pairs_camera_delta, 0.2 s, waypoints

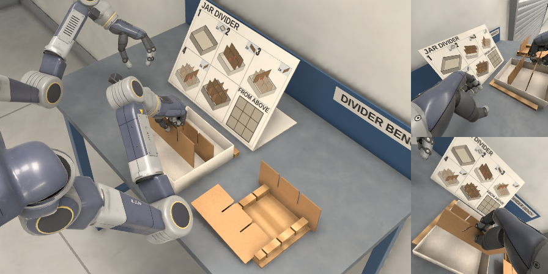R -97 -30 1337, 4 65 76, 77 -51 39, 0, tips 15 39 124, 24 53 125, 6 53 126, -10 43 57, -22 41 52. L -203 -226 1492, 15 92 35, -99 17 -2, 41, tips 15 -19 124, 21 -75 125, 4 -75 125, -12 -76 122, -27 -78 109. Base. Camera 1074, 0 -70 -72

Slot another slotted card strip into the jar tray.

R: position x=+0 y=+2 z=+1 rotation rx=-0.1 ry=+0.1 rz=+0.1 thumb thumb_x=+1 thumb_y=+8 thumb_z=-3 index index_x=-1 index_y=-3 index_z=-1 middle middle_x=-1 middle_y=-4 middle_z=-1 ring ring_x=+0 ring_y=+0 ring_z=+0 little little_x=+1 little_y=-1 little_z=+0 | L: thumb thumb_x=-1 thumb_y=+0 thumb_z=+0 index index_x=+0 index_y=-1 index_z=+0 middle middle_x=+0 middle_y=+0 middle_z=+0 ring ring_x=+0 ring_y=+0 ring_z=+0 little little_x=+0 little_y=+0 little_z=+0 | base forward=+0 left=+0 turn_left=+0.0
